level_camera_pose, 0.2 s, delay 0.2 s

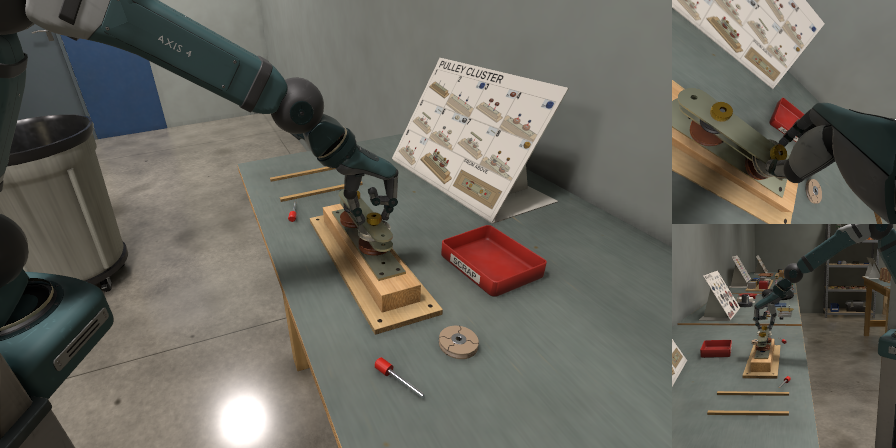R 39 375 652, 0 100 0, 97 0 26, 16, tips 16 25 124, 15 68 126, 7 45 69. Base. Camera 505, -3 51 86, 100 7 0
R510594413500600500597500526016t500500500i500500500m500500500 B500500500

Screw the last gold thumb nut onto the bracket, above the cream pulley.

R510594413500600500597500526005t483509500i517492500m500500499
